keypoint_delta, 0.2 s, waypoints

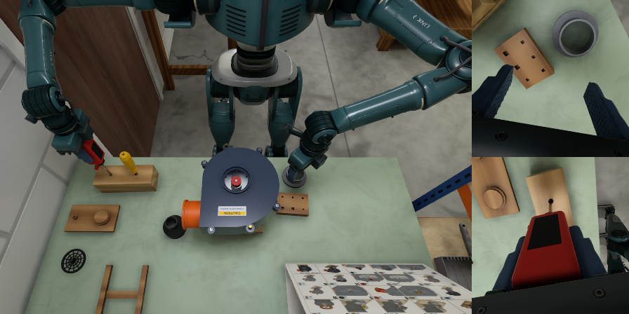R -418 649 391, -1 100 0, -2 0 100, 42. L 193 712 366, 0 100 0, 77 0 64, 79. Base. Camera 1635, -1 87 50, 100 1 0

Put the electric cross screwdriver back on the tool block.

R500499500500500513500500487 L500500500499500499499500499 B500500500
